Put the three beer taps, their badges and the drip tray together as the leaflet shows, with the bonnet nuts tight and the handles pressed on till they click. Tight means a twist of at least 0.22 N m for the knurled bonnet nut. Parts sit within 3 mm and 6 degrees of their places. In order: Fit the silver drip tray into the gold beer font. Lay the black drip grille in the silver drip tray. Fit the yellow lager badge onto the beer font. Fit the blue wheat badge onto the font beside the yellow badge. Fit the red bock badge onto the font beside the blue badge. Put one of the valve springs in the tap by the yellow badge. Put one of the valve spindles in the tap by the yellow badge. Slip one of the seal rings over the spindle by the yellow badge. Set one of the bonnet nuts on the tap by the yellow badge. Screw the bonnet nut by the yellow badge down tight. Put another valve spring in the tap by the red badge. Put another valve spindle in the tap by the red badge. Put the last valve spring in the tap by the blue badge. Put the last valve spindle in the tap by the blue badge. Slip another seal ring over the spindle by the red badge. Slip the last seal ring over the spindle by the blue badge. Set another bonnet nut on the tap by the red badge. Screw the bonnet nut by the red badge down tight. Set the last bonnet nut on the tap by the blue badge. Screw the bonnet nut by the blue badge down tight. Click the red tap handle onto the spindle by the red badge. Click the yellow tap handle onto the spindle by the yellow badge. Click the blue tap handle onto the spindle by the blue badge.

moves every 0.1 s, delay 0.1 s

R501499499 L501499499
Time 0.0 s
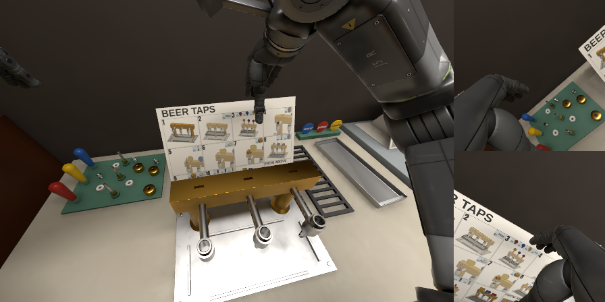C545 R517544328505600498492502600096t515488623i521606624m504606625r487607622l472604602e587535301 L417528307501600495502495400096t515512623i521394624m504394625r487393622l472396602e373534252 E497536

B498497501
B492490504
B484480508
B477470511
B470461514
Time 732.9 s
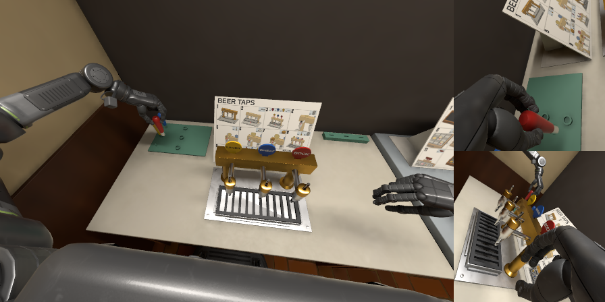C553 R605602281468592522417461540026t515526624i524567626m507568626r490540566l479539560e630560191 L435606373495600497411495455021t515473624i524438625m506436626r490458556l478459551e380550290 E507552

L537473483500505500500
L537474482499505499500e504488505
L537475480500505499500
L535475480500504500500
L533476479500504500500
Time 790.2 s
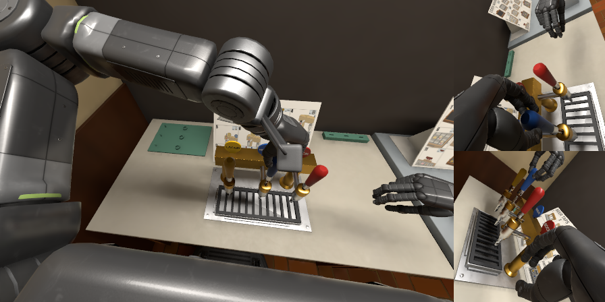C553 R604602281468592522417461540026t515526624i524567626m507568626r490540566l479539560e629560191 L534576301495600498404494472021t515472624i524437625m505436625r490457556l478458551e433520318 E507552

L499499501
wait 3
L499500500500500499500
L499501500499500499500
L498503501499500499500
L498503502499500499500
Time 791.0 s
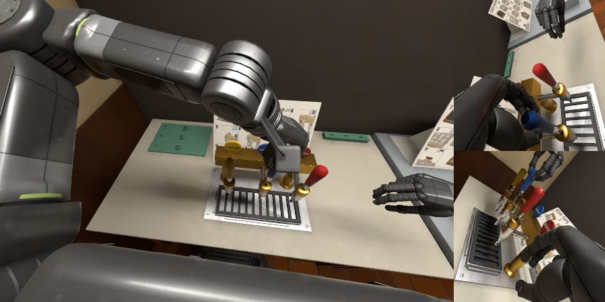C553 R604602281468592522417461540026t515526624i524567626m507568626r490540566l479539560e629561191 L534576300496600497404495472021t515472624i524437625m505436625r490457556l478458551e433521318 E507552

L498504501
L499504500
L499504500500500499500
L499504500
L498504501
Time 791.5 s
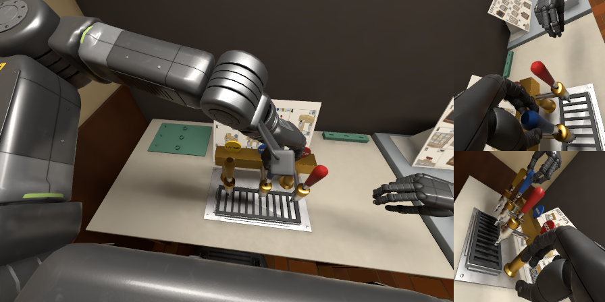C553 R604602281468592522417461540026t515526624i524567626m507568626r490540566l479539560e629561191 L534578300497600497404496472021t515472624i524437625m505436625r490457556l478458551e432523318 E507552

L498504501
L498504501
L499504501
L499504501
L499504501
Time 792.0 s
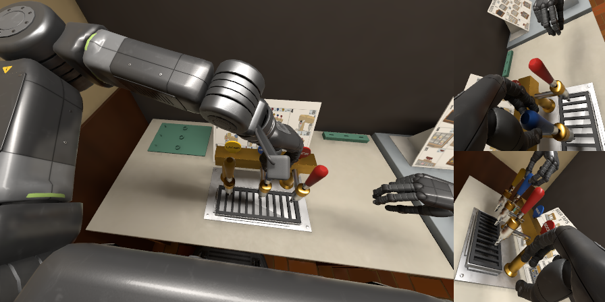C553 R604602281468592522417461540026t515526624i524567626m507568626r490540566l479539560e629561191 L534581301497600497404496472021t515472624i524437625m505436625r490457556l478458551e432524319 E507552

L499505500
L499505500
L499504500
L499504501
L499505501
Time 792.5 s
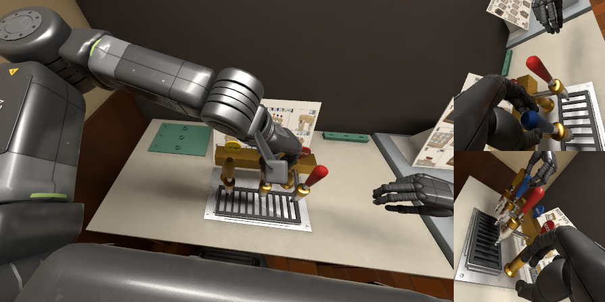C553 R604602281468592522417461540026t515526624i524567626m507568626r490540566l479539560e629561191 L534583301497600497404496472020t515472624i524437625m505436625r490457556l478458551e432526319 E507552

L499506500
L499499501
hold
hold
hold
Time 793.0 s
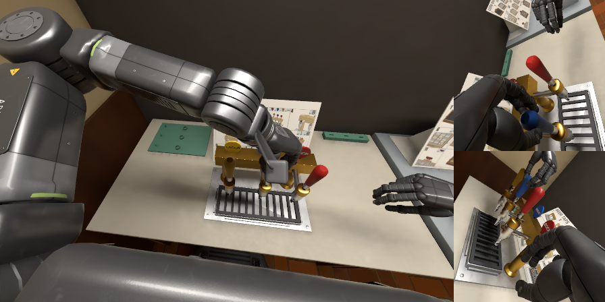C553 R604602281468592522417461540026t515526624i524567626m507568626r490540566l479539560e629561191 L534583301497600497404496472021t515472624i524437625m505436625r490457556l478458551e432526320 E507552

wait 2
L498499500
hold
L499498500
L499497501
L500496501
hold
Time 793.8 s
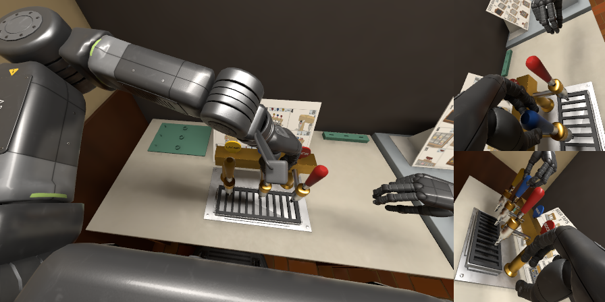C553 R604602281468592522417461540026t515526624i524567626m507568626r490540566l479539560e629561191 L534582300497600497404496472021t515472624i524437625m505436625r490457556l478458551e432526319 E507552

hold
L499498500
hold
hold
Li497513495
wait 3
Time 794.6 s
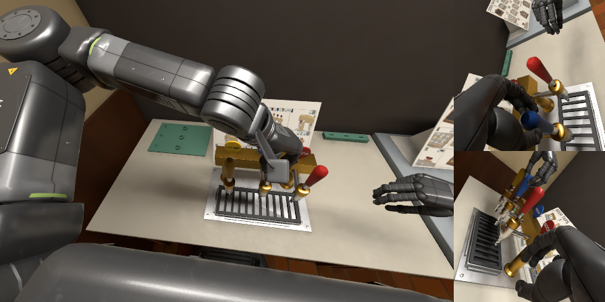C553 R604602281468592522417461540026t515526624i524567626m507568626r490540566l479539560e629561191 L534582300497600497404496472021t515472624i523437625m505436625r490457556l478458551e432525319 E507552

hold
L499500501
L498501501
L498502501
L498502500
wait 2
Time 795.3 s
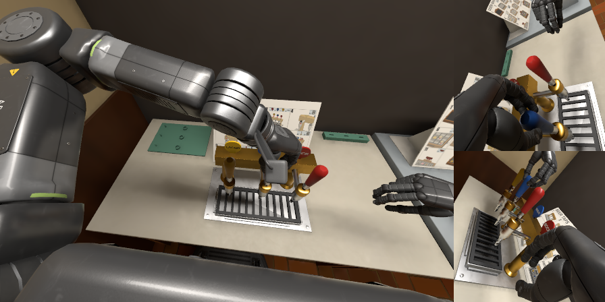C553 R604602281468592522417461540026t515526624i524567626m507568626r490540566l479539560e629561191 L534583301497600497404496472021t515472624i523437625m505436625r490457556l478458551e432526320 E507552

L499500501
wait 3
Lt501483496i499510497m500508497
Lt500494499i500503499m500503499
Lt500501500i500499500m500499500
Li499498500
Lt500501500i499498500m500498500
Lt500502500i500498500m500498500
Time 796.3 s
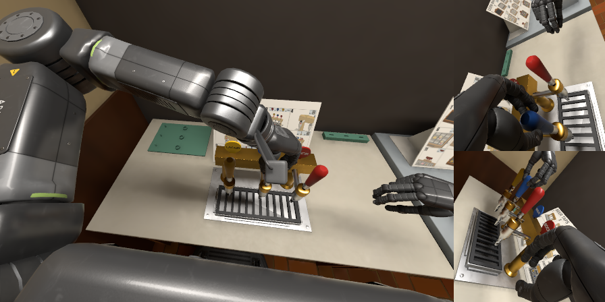C553 R604602281468592522417461540026t515526624i524567626m507568626r490540566l479539560e629561191 L534583300497600497404496472025t514474624i523435625m505434625r490457556l478458551e432526320 E507552

Lt500505500i500493500m500494500r500501501l500501501
Lt501510500i500488500m500489500r500503503l500500503
Lt501510500i500488500m501489500r500502506l500501504
Lr500501504
Lt500503500r500500503l501503504
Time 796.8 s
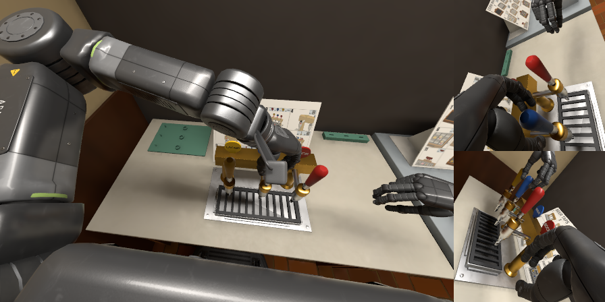C553 R604602281468592522417461540026t515526624i524567626m507568626r490540566l479539560e629561191 L534583300497600497404496472047t515484624i523422625m506422625r490460560l478459555e432526320 E507552

Lr500500502l501502503
Lr500500502l501501503
L499496501r500500502
L499492501r500500502
L499487501r500500502l500500501
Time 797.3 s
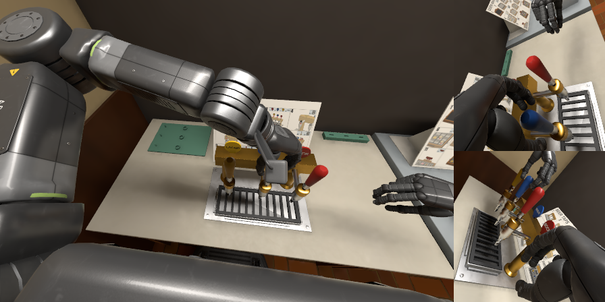C553 R604602281468592522417461540026t515526624i524567626m507568626r490540566l479539560e629561191 L534582300497600497404496472051t515486624i523421625m506421625r490460564l479461559e432526319 E507552

L499484500r500500502
L498482500500500501500
L498482501
L498483502501500501500
L498485502
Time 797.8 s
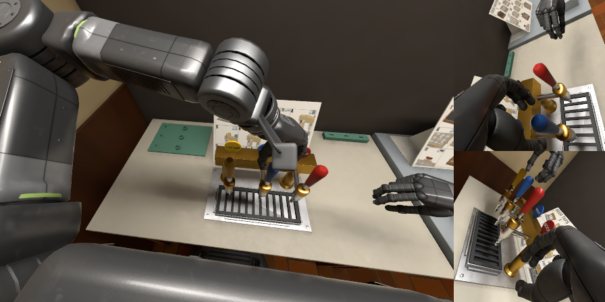C553 R604602281468592522417461540026t515526624i524567626m507568626r490540566l479539560e629561191 L534574301496600497404495472051t515486624i523421625m506421625r490460566l479461559e432522318 E507552

L498488501
L499492501
L499495502
hold
hold
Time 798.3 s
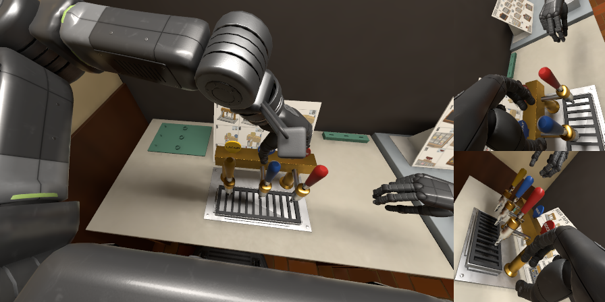C553 R604602281468592522417461540026t515526624i524567626m507568626r490540566l479539560e629561191 L533570301496600498404495472051t515486624i523421625m506421625r490460566l479461559e431520317 E507552

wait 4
L498500501
hold
hold
hold
Rt500497500i500503500m500502500 L493497504t500503500i500497500m500497500
Rt500492500i500509500m500508500 L486494507t500508500i500492500m500491500
Rt500487500i500514500m500513500 L478490510t500513500i500487500m500486500e478499494
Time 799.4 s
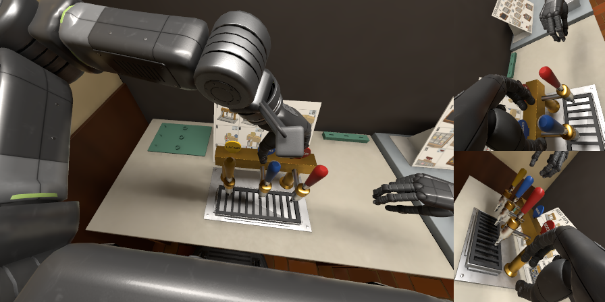C553 R604602281468592522417461540027t515526624i524568626m507568626r490540566l479539560e629561191 L533570301496600498404495472052t515487624i523420625m506420625r490460566l479461559e430520317 E507552

Rt500484500i500516500m500516500 L472489513t500516500i500485500m500483500
Rt500482500i500517500m500517500 L468488517t500517499i500487500m500483500
Rt500482500i500517500m500517500 L465491519t500513498i500490499m500487500
Rt500482499i500515499m500518499 L465493520500500501500i500493499
Rt500486498i500510499m500514499 L464497520i500495499
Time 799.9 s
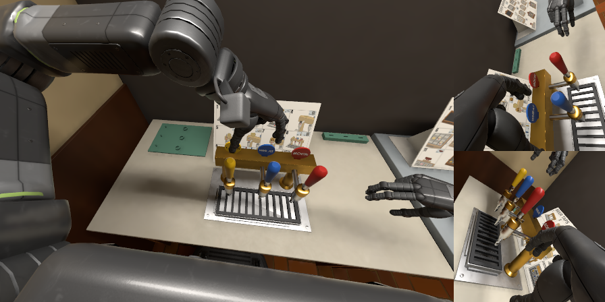C553 R604603281468592522417461540075t515502625i524593626m507592626r490540566l479539560e629561192 L520566308496600498404496472096t515509624i524399625m506396625r490460566l479461559e415523313 E507552

Ri500507499 L464499521
Ri500505499 L463501521
L461502522e468514481
L461502522
L462501521
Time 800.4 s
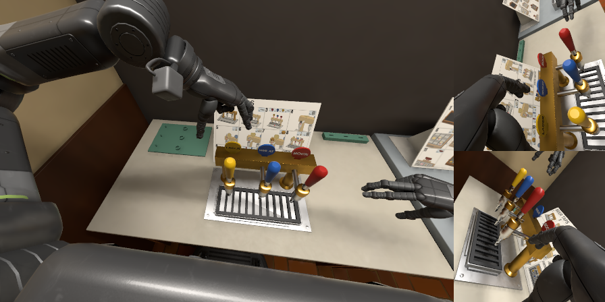C553 R605602281468592522417461540096t515488623i524605625m507606625r490540566l479539560e630561191 L502565318495600498404495472096t515512623i524394624m506394625r490460566l479461559e398530306 E507552

L463500521
L464503521
L465504521
L466506522e483510484
L468508524
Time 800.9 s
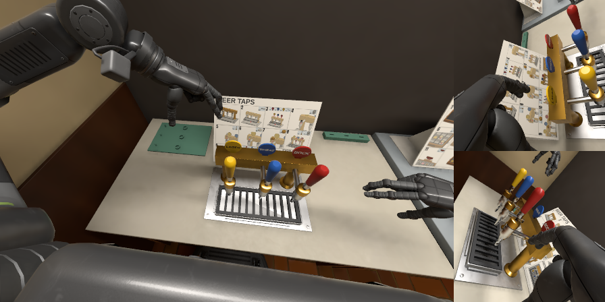C553 R605602281468592522417461540096t515488623i524604625m507606625r490540566l479539560e630561191 L486565327495600498404495472096t515512623i524394624m506394625r490460566l479461559e387537297 E507552

L469511525
L470513525
L473512523
L476512521
L482510517
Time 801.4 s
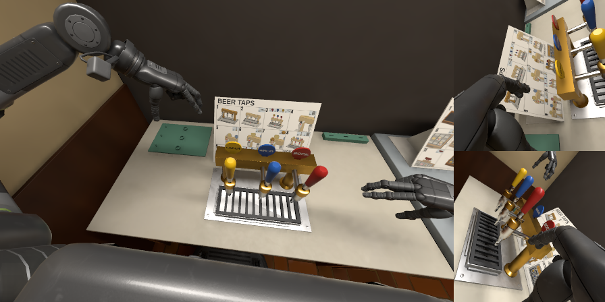C553 R605603281468592522417461540096t515488623i524604625m507606625r490540566l479539560e630561191 L470572340495600498404495472096t515512623i524394624m506394625r490460566l479461559e381543291 E507552

L487507512
L493504506
hold
hold
hold
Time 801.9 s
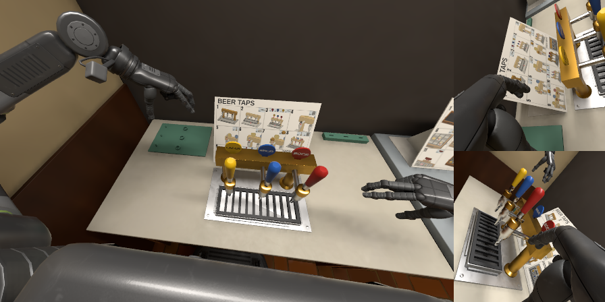C553 R605603281468592522417461540096t515488623i524604625m507606625r490540566l479539560e630561191 L464575345495600498404495472096t515512623i524394624m506394625r490460566l479461559e380545290 E507552

hold
hold
L501499501
hold
hold
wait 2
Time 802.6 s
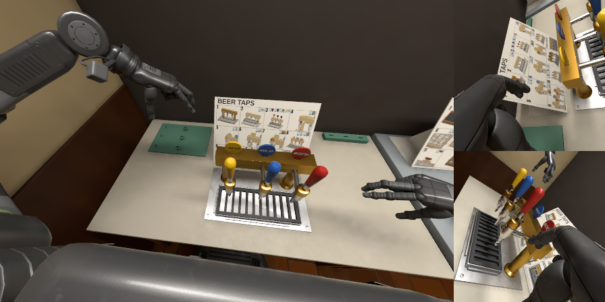C553 R605603281468592522417461540096t515488623i524604625m507606625r490540566l479539560e630561191 L464575345495600498404495472096t515512623i524394624m506394625r490460566l479461559e380545290 E507552

hold
hold
hold
hold
hold
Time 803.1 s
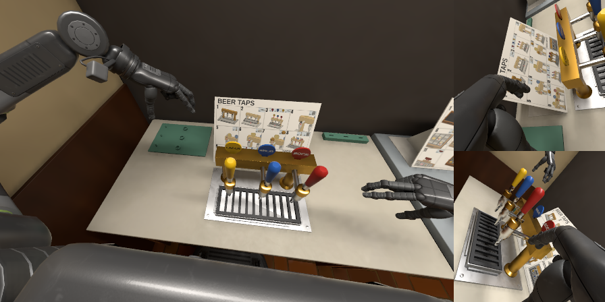C553 R605603281468592522417461540096t515488623i524604625m507606625r490540566l479539560e630561191 L464575345495600498404495472096t515512623i524394624m506394625r490460566l479461559e380545290 E507552

done
